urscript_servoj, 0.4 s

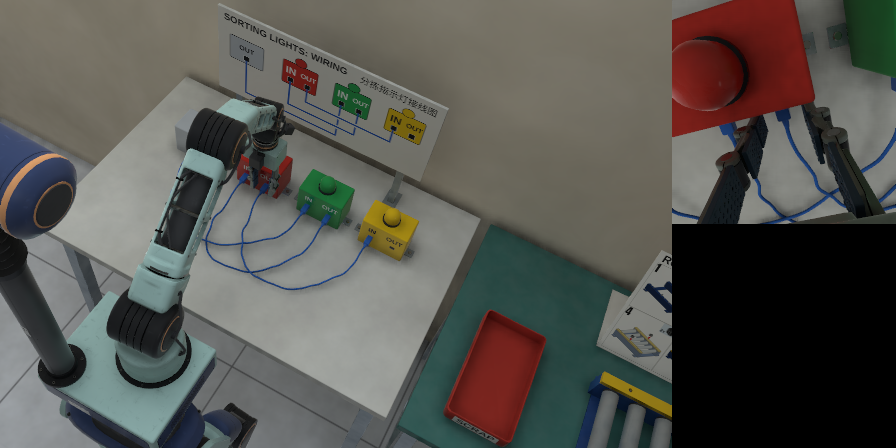R joints -4 45 5 87 -5 47 11, 596 73 72, 3 0 -100, 0 -100 0, 41. Torso joints 378. Base. Camera -347 -420 1468, 55 16 -82, 45 -88 13
servoj([-0.0663, 0.7937, 0.0924, 1.5132, -0.0917, 0.8121, 0.1962])
rq_move(179)
set_torso([0.378])
set_base([0.000, 0.000, 0.0000])

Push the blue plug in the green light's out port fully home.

servoj([-0.0657, 0.6624, 0.0975, 1.6090, -0.0838, 0.8394, 0.2002])
set_base([0.000, 0.000, 0.0001])
